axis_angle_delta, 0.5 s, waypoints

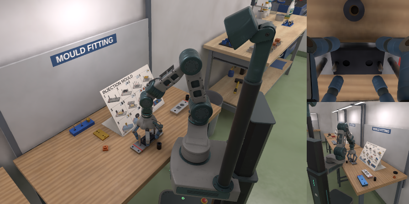R 322 -129 888, 1 0 -100, 98 20 1, 85, tips 0 -52 157, 52 0 157, 0 52 158, -52 0 158. Base. Camera 154 794 1819, 11 -80 -59, -99 -14 -1

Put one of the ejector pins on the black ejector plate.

position: 1.6 -0.2 10.5; rotation: 0.02 -1.00 0.00 9.6; gripper: 6.0; thumb: 0.0 1.2 0.0; index: -1.2 0.0 0.0; middle: 0.0 -1.2 0.0; ring: 1.2 0.0 0.0
base: 0.0 0.0 0.0
